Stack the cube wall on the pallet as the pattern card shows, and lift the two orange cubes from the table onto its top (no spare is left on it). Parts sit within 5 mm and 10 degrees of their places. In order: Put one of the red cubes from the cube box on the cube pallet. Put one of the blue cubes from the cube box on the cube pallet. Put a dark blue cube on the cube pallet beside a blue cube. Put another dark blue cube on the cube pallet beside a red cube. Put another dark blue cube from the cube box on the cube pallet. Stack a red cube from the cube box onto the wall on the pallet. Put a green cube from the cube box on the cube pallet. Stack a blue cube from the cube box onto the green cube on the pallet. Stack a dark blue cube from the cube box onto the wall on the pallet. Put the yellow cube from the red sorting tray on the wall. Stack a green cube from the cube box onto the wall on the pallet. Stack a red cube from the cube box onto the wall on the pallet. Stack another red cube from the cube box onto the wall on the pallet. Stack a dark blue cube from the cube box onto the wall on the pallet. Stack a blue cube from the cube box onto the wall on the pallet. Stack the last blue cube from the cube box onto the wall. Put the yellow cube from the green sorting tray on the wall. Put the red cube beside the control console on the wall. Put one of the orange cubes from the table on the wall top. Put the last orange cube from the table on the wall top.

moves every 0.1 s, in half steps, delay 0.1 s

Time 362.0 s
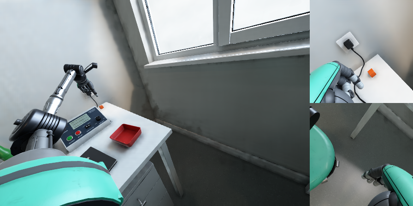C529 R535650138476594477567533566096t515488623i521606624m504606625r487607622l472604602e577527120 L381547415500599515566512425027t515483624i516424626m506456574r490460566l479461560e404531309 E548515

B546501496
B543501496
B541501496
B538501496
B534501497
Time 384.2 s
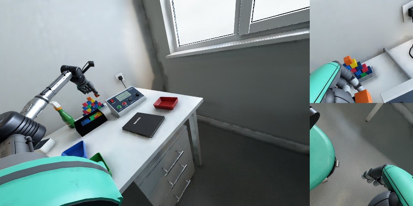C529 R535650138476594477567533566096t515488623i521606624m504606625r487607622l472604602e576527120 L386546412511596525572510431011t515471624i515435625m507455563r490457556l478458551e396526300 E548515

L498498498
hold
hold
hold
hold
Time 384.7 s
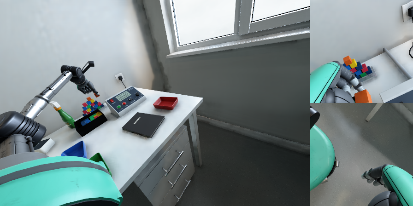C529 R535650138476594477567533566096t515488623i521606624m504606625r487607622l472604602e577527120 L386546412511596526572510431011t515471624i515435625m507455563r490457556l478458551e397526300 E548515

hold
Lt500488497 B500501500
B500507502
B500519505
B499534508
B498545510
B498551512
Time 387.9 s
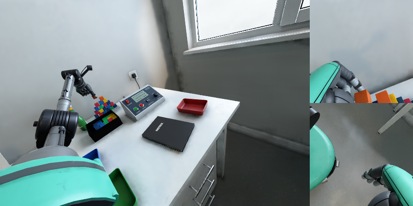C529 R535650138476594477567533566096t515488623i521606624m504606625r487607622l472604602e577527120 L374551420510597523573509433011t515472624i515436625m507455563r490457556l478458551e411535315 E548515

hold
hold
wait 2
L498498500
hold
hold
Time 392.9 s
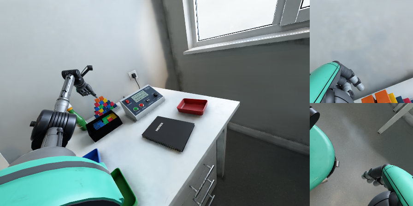C529 R535650138476594477567533566096t515488623i521606624m504606625r487607622l472604602e576527120 L375549419510597524574509433021t515478624i515428625m506457574r490460566l479461559e410535314 E548515

hold
hold
L500500500
hold
hold
L504486496504500504500t500506500i500494500e471478473
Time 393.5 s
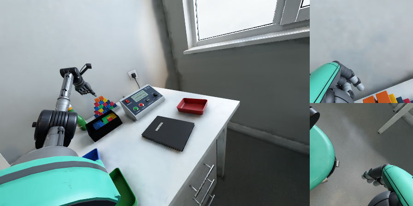C529 R535650138476594477567533566096t515488623i521606624m504606625r487607622l472604602e576527120 L375548419510597524574509433021t515478624i515428625m506457574r490460566l479461559e410535314 E548515

L509492486502500504500t500511500i500489500
L509498476t500516500i500484500
L516504467500498502500t500518500i500482500
L524502453502496504500t500519500i500482500
L531508441502496508500t500518499i500483498
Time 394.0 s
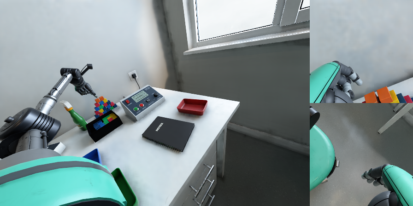C529 R535650138476594477567533566096t515488623i521606624m504606625r487607622l472604602e577527120 L378548414505597525574513434048t515496624i515409626m506457574r490460566l479461559e398525301 E548515

L531510435504496508500t500513499i500489498
L531514439504496508500
L527520439502496508500
L527526439500496508500
L529528441500496508500
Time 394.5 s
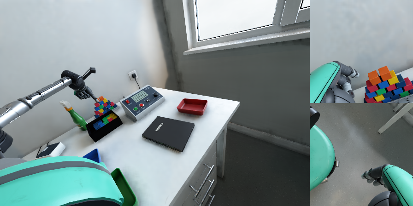C529 R535650138476594477567533566096t515488623i521606624m504606625r487607622l472604602e577527120 L384552399497596529575521437072t515512623i515395624m506457574r490460566l479461559e390516283 E548515

L529528445500496508500
L526524453500496508500
L522520461500498508500
L517514473
L509508482500498502500
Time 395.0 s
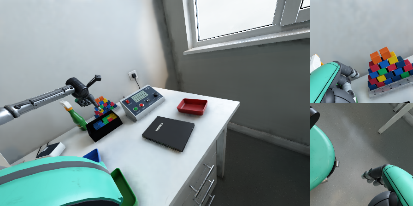C529 R535650138476594477567533566096t515488623i521606624m504606625r487607622l472604602e577527120 L389558387489595529575527440072t515512623i515395624m506457574r490460566l479461559e388513275 E548515

hold
hold
hold
hold
hold
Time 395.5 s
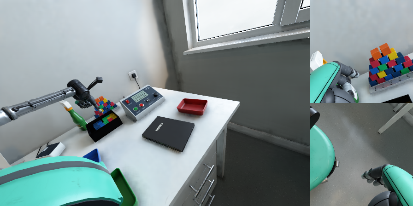C529 R535650138476594477567533566096t515488623i521606624m504606625r487607622l472604602e577527120 L390559385488595529576528440072t515512623i515395624m506457574r490460566l479461559e388512275 E548515

hold
hold
hold
hold
hold
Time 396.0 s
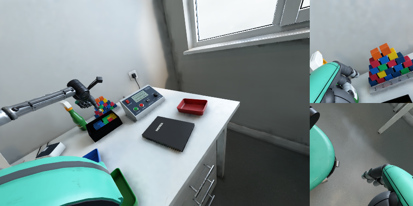C529 R535650138476594477567533566096t515488623i521606624m504606625r487607622l472604602e577527120 L390559385489595529576527440072t515512623i515395624m506457574r490460566l479461559e388512275 E548515

done
